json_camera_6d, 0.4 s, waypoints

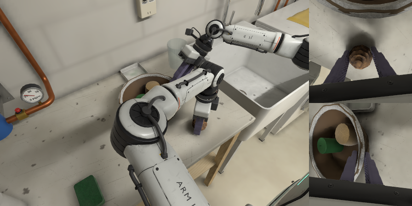R 85 -83 790, -51 69 52, 72 1 70, 19. L 171 85 719, 6 64 76, 31 -74 60, 56. Camera 632, -6 -64 -76
{"right": {"position": [0.085, -0.083, 0.790], "rotation": [-0.476, -0.726, 0.496, 0.718, 0.006, 0.696], "gripper": 0.019}, "left": {"position": [0.171, 0.085, 0.719], "rotation": [-0.948, -0.202, 0.244, 0.311, -0.739, 0.597], "gripper": 0.056}}

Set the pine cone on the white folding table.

{"right": {"position": [0.085, -0.084, 0.789], "rotation": [-0.475, -0.726, 0.497, 0.719, 0.006, 0.695], "gripper": 0.017}, "left": {"position": [0.171, 0.085, 0.718], "rotation": [-0.948, -0.202, 0.244, 0.311, -0.739, 0.598], "gripper": 0.071}}
